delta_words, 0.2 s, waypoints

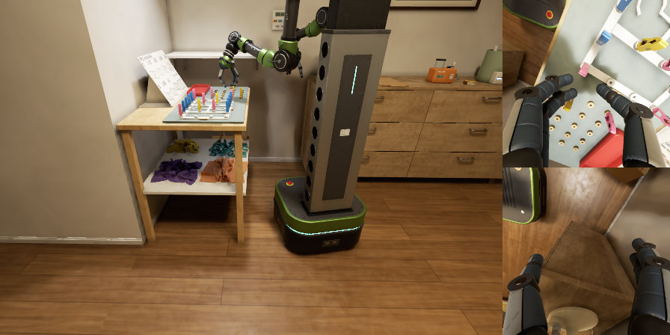R 308 321 1966, 6 100 3, -50 0 86, 126, tips 0 -75 146, 12 74 147, -12 74 147. L -127 317 1587, 8 99 -6, -91 4 -42, 30, tips 0 24 145, 12 -27 146, -12 -20 146. Base. Camera 1188, 0 48 88, 100 0 0

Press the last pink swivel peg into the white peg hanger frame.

R right 0 tipaway 0 L left 46 up 16 away 30 tipnear 1 ccw 1 open 2t500501500i500503500m500497500 B501500500
